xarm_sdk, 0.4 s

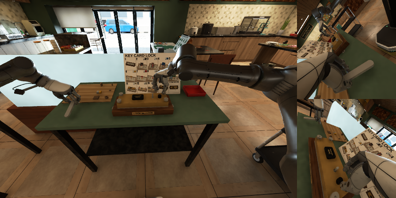R 627 -98 129, 0 0 -100, 77 64 0, 31, tips 15 27 134, 26 74 135, 6 74 135, -10 43 72. L 627 426 65, 22 0 -98, 1 100 0, 17, tips 16 -35 134, 26 -68 135, 7 -69 134, -12 -47 60. Base. Camera 142 -4 445, 79 -5 -62, -6 -100 0
right.set_servo_cartesian([627.0, -97.6, 128.5, 179.9, 0.2, 129.7])
right.set_gripper_position(257)
right.move_thumb(14.6, 26.7, 134.0)
right.move_index(26.0, 74.0, 135.4)
right.move_middle(6.4, 74.4, 135.3)
right.move_ring(-10.3, 43.4, 71.8)
left.set_servo_cartesian([626.8, 425.5, 64.9, -179.9, 12.5, 179.3])
left.set_gripper_position(143)
left.move_thumb(16.0, -34.8, 133.6)
left.move_index(26.2, -68.2, 135.3)
left.move_middle(7.0, -68.6, 134.2)
left.move_ring(-11.5, -46.9, 60.1)
base.move(0.0, 0.0, 0.0)

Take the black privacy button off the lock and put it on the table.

right.set_servo_cartesian([627.1, -97.4, 128.9, 179.8, 0.1, 129.7])
right.set_gripper_position(259)
right.move_thumb(14.2, 26.7, 134.0)
right.move_index(26.0, 74.2, 135.4)
right.move_ring(-10.3, 43.3, 71.9)
left.set_servo_cartesian([626.6, 424.9, 38.6, -179.8, 12.9, 179.4])
left.set_gripper_position(22)
left.move_thumb(18.0, -57.7, 125.8)
left.move_index(23.6, -56.4, 131.1)
left.move_middle(6.1, -58.5, 130.3)
left.move_ring(-11.5, -47.0, 60.2)
